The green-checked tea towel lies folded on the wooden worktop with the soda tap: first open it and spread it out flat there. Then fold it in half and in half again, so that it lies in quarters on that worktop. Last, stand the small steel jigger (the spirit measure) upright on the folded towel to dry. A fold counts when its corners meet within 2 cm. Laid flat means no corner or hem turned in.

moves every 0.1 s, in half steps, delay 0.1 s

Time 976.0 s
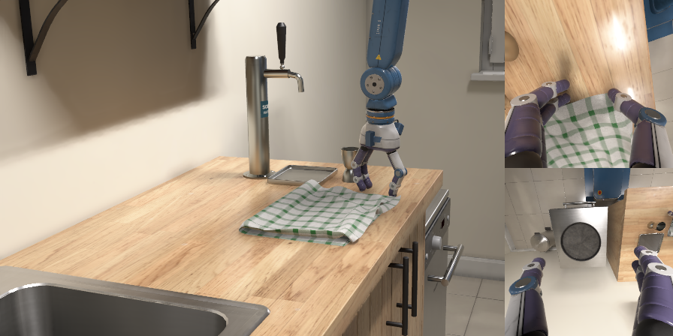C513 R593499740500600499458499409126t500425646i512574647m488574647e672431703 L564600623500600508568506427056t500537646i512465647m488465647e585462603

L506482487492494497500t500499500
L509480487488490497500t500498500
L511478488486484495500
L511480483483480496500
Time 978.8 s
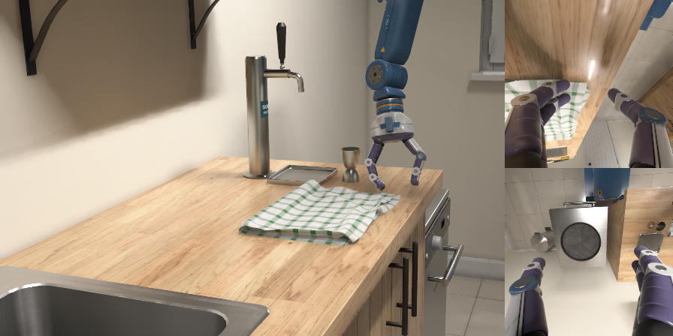C513 R593499740500600499458499409126t500425646i512574647m488574647e672431703 L572595617502591459594484470055t500537646i512465647m488465647e603464637

L506498502
hold
L506498502
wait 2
L504482501
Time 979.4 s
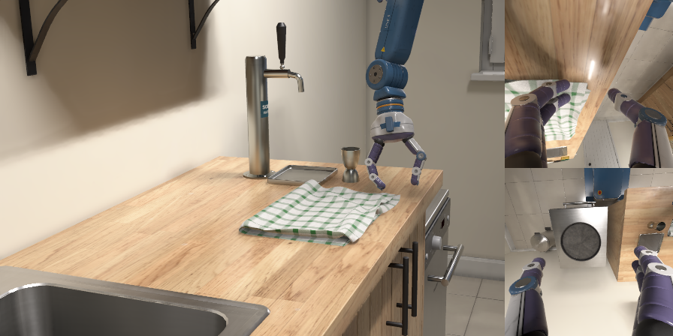C513 R593499740500600499458499409126t500425646i512574647m488574647e672431703 L573595617502591459594484470055t500537646i512465647m488465647e603464637

L501464498
L494454491503506499500
L488454482505512496500
L477464465508524491500
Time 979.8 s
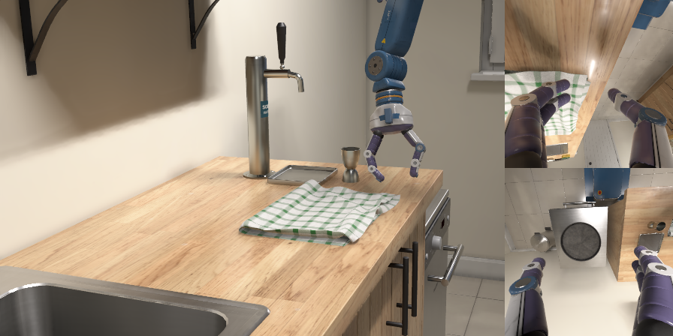C513 R593499740500600499458499409126t500425646i512574647m488574647e672431703 L572589616502591460594485469055t500537646i512465647m488465647e605459635

L468476452512536489500
L460488442515542488500
L455492434516546487500
L456492429514548486500
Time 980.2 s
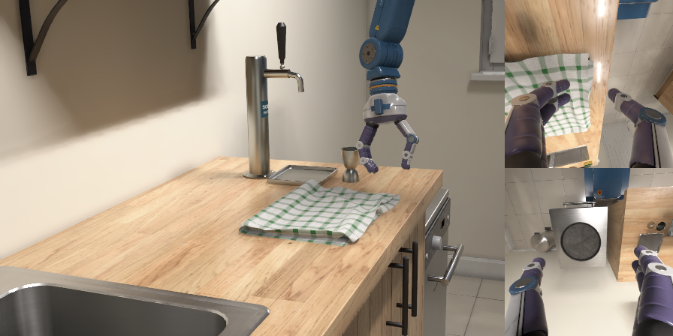C513 R593499740500600499458499409126t500425646i512574647m488574647e672431703 L565584608501595468583481447055t500537646i512465647m488465647e597452612

L459492429513548487500
L460490427513548487500
L459490429514548486500
L460492427513546487500
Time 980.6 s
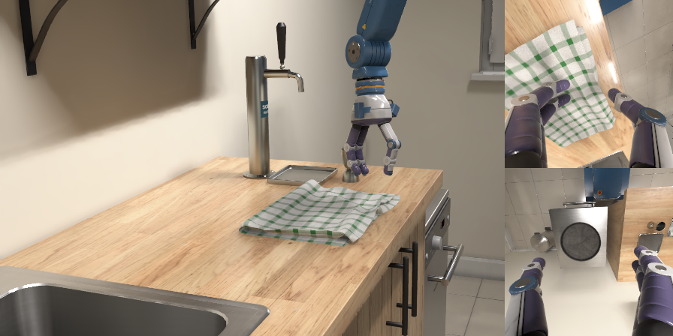C513 R593499740500600499458499409126t500425646i512574647m488574647e672431703 L555582596502598480557483420055t500537646i512464647m488465647e589455575

L461494425514548490500
L460498423514550493500
L463502422514548497500
L463502419513548499500
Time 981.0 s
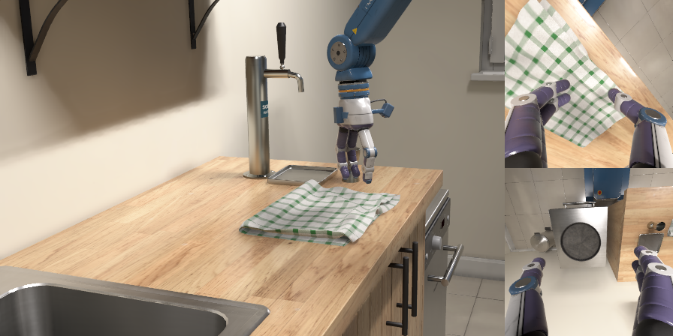C513 R593499740500600499458499409126t500425646i512574647m488574647e672431703 L545582583504600492524491403055t500537646i512464647m488465647e592467548

L464502420513548499500
L463502419516550498500
L463502419517550500500
L463500422516550501500
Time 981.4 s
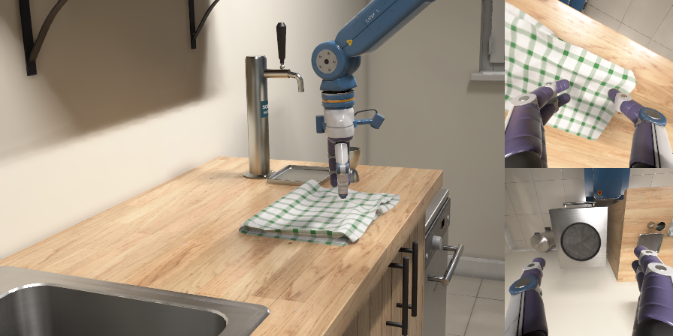C513 R593499740500600499458499409126t500425646i512574647m488574647e672431703 L535584569504600502489503401055t500537646i512464647m488465647e596479534

L465500426514548500500
L470500437512542501500
L479498449509534501500
L494496469506520502500
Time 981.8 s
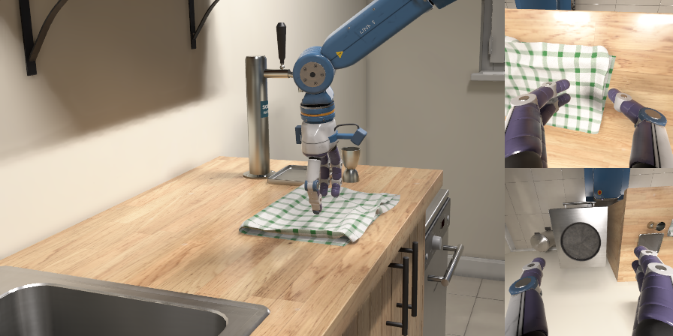C513 R593499740500600499458499409126t500425646i512574647m488574647e672431703 L525585556506599513457514411055t500537646i512464647m488465647e593483535

L507494486
hold
hold
L514492493
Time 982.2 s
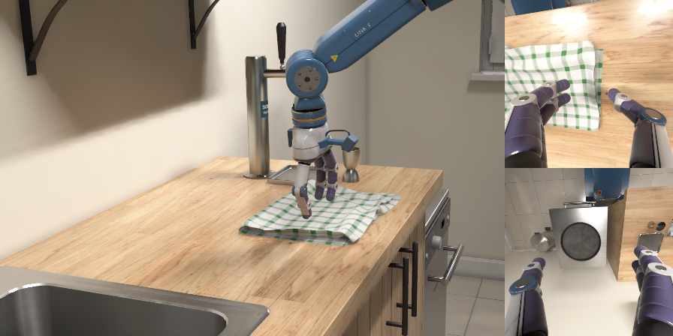C513 R593499740500600499458499409126t500425646i512574647m488574647e672431703 L522586553507599515448516416055t500537646i512464647m488465647e592484537

L516494491
L525496481501500498500
L536500469505500496500
L546504456511498495500
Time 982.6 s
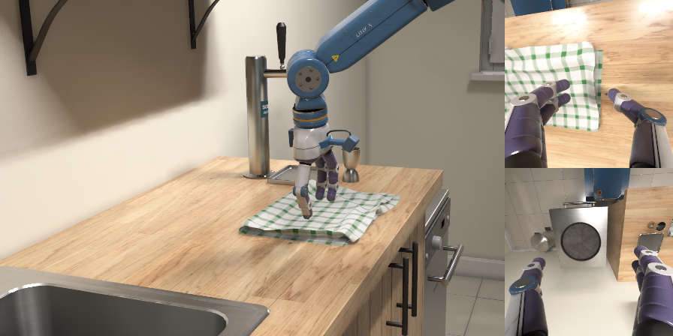C513 R593499740500600499458499409126t500425646i512574647m488574647e672431703 L523586552507599515448517416055t500537646i512464647m488465647e592484535

L551508450513498492500
L552510448513500492500
L549512456512500493500
L547514459512500493500
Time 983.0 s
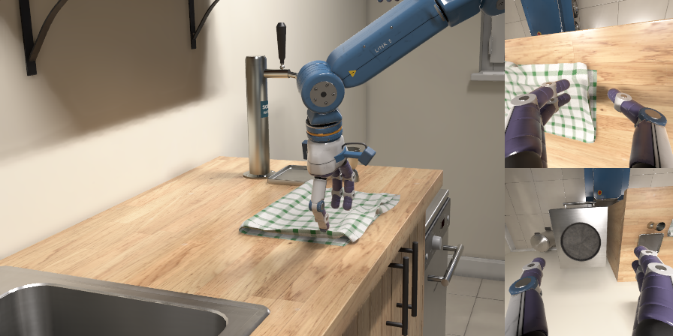C513 R593499739500600499458499409126t500425646i512574647m488574647e672431703 L530589544511596524449526418055t500537646i512464647m488465647e598491528

L546514461509500494500
L541510467508500496500
L537504474508498496500
L528498483
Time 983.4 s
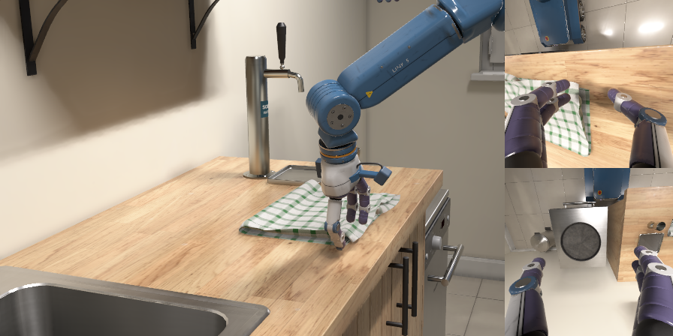C513 R593499740500600499458499409126t500425646i512574647m488574647e672431703 L535595537515594531450534421055t500537646i512464647m488465647e600497525

hold
hold
hold
L510484507499500497500t500494500i500506500m500506500
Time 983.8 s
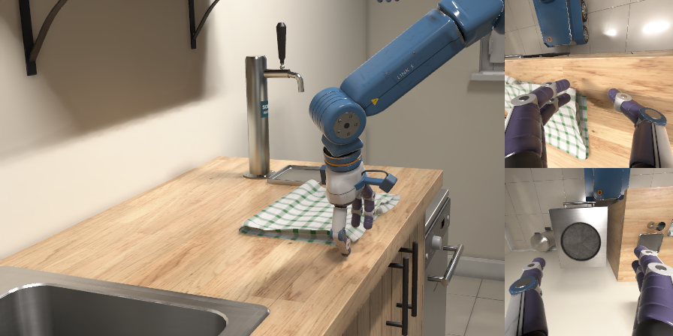C513 R593499740500600499458499409126t500425646i512574647m488574647e672431703 L537596535516593533451537421055t500537646i512464647m488465647e599498525

L500480517t500497500i500502500m500502500
L491480528501500496500t500490498i500508499m500508499
L486480532501500496500t500494500i500505500m500505500
L484486535501500496500t500495500i500505500m500505500
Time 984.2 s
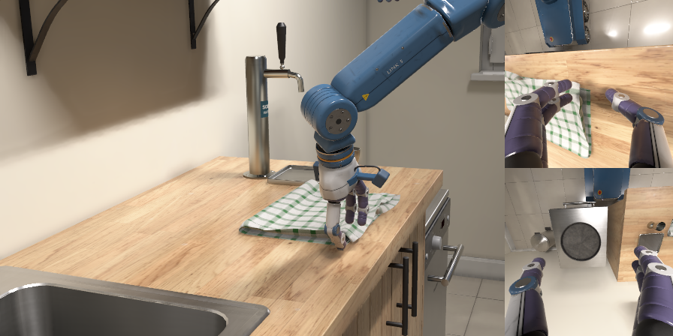C513 R593499740500600499458499409126t500425646i512574647m488574647e672431703 L534594539518593534451538421047t500532646i512468646m488468647e594495530

L485490533t500496500i500504500m500504500
L488496533t500497500i500505500m500505500
L487498530t500493498i500505499m500505499
L490498525t500485495i500511497m500511497
